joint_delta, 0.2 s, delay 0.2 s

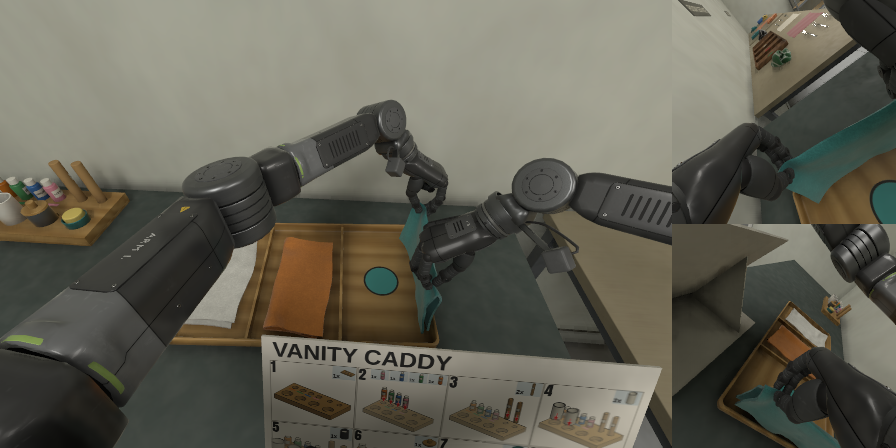R joints 99 38 -106 97 126 -53 -59, 427 -66 150, 0 2 -100, -22 98 2, 0, tips 17 42 122, 23 56 125, 6 54 124, -10 43 56, -22 42 51. L joints 83 4 -77 40 103 -64 -49, 619 -37 142, 1 -2 -100, -22 98 -2, 1, tips 17 -41 122, 23 -59 126, 7 -55 125, -10 -43 56, -22 -42 51. Torso joints 301. Base. Head 14 43. Camera 91 19 595, 68 18 -71, 25 -97 -1

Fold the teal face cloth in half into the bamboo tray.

R595470372502617561429500t501522490i498486494m499489494r500500500l501499500 L503502500505499499505499t502478490i497517493m498511494r500501500l501501500 T496 B500500500 E499500
